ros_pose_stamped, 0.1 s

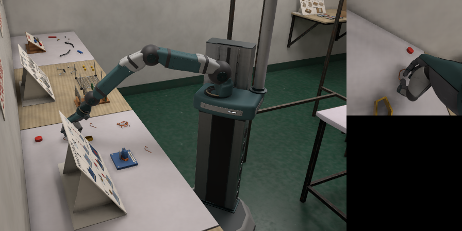R 444 -624 10, 9 4 -100, 39 -92 0, 2, tips 17 34 107, 18 60 108, 6 43 74. Base. Camera 1541 435 916, -80 -37 -47, -42 91 2
pose: {position: {x: 0.4441, y: -0.6235, z: 0.0098}, orientation: {x: -0.979, y: -0.199, z: -0.046, w: 0.010}}
gripper: {position: 0.0024}
thumb: {thumb_x: 0.0173, thumb_y: 0.0342, thumb_z: 0.1066}
index: {index_x: 0.0184, index_y: 0.0600, index_z: 0.1076}
middle: {middle_x: 0.0064, middle_y: 0.0433, middle_z: 0.0745}
base: {forward: 0.0000, left: 0.0000, turn_left: 0.000}

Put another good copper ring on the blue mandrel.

pose: {position: {x: 0.4433, y: -0.6242, z: 0.0064}, orientation: {x: -0.979, y: -0.197, z: -0.048, w: 0.010}}
gripper: {position: 0.0026}
thumb: {thumb_x: 0.0174, thumb_y: 0.0345, thumb_z: 0.1068}
index: {index_x: 0.0184, index_y: 0.0596, index_z: 0.1077}
middle: {middle_x: 0.0066, middle_y: 0.0431, middle_z: 0.0742}
